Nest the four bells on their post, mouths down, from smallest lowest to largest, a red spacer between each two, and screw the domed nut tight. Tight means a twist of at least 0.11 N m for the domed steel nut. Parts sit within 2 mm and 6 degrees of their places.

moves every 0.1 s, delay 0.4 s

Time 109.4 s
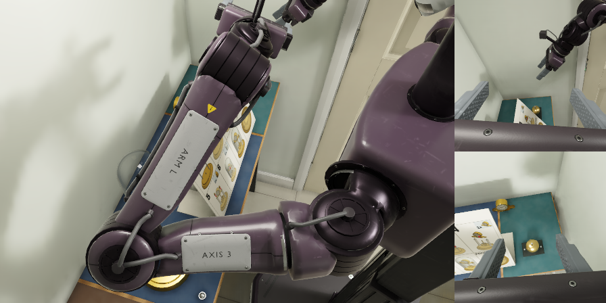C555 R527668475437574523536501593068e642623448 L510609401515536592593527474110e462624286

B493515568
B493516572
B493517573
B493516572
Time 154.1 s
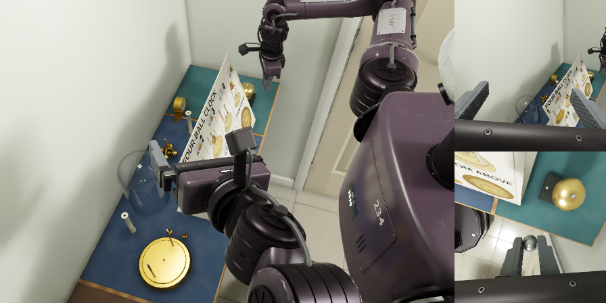C555 R528721471499600499487501599019e588624437 L483609325461536585591527531110e507624205

R489512499
R496506497
hold
hold
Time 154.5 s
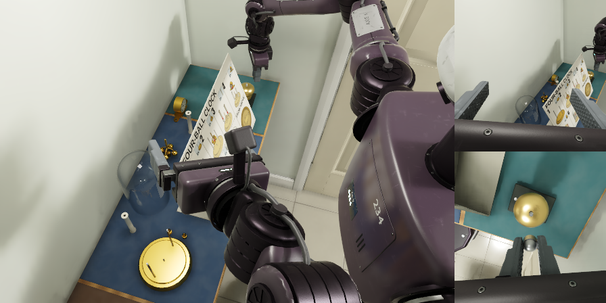C555 R518728481500600499486501599019e570626440 L482609325461536585591527531110e507624204

hold
hold
hold
R501498498
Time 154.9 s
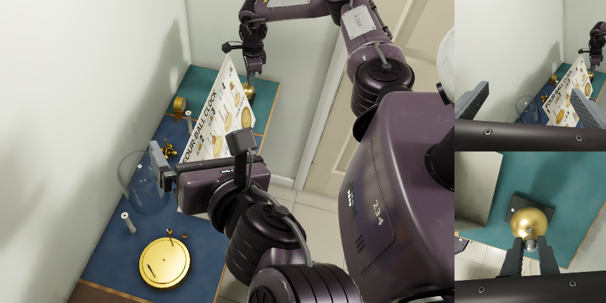C555 R517731480500600500486500599019e569626440 L483609325461536585591527531110e507624204

R502498497
hold
hold
hold
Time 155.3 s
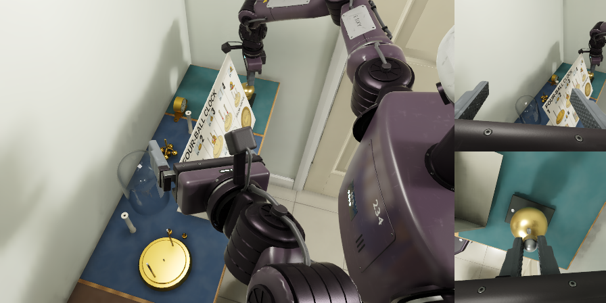C555 R516731480500600500486500599019e569626440 L483609325461536585591527531110e507624204

R495500498
R490501497
R492503497
R498505498
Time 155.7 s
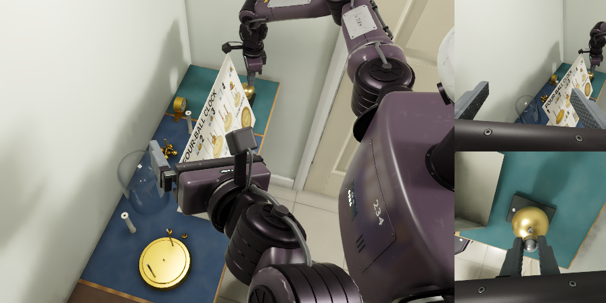C555 R516731480500600500486500599019e569626440 L483609325461536585591527531110e507624204

R501506499
R502507499500499500500
R503507499
R502505499
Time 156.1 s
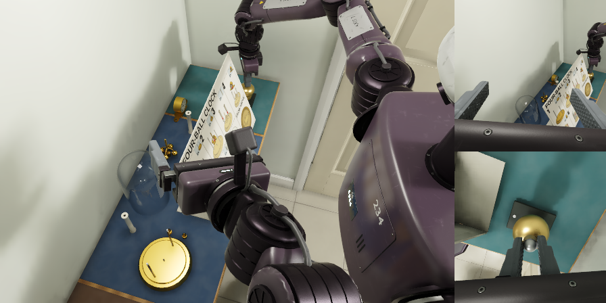C555 R513732479500600500486500599019e566627440 L483609325461536585591527531110e507624204

hold
hold
R501500498500502500500
R501500498500504500500
